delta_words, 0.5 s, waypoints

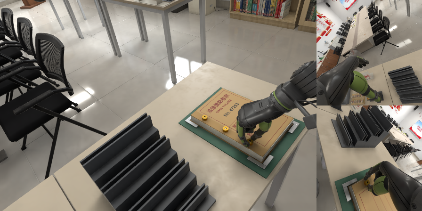R 177 517 389, 0 100 0, -98 0 18, 0, tips 4 37 123, 26 55 125, 7 45 69, -10 41 62, -21 40 57. L -151 27 219, 0 100 0, 84 0 -54, 96, tips 15 12 123, 21 -106 124, 4 -106 125, -13 -107 122, -28 -104 102. Camera 567, -11 66 74, 99 16 0

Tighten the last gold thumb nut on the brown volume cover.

R right 0t513510498i494490497m500500499r500500499l500500500 L right 0 tipaway 0
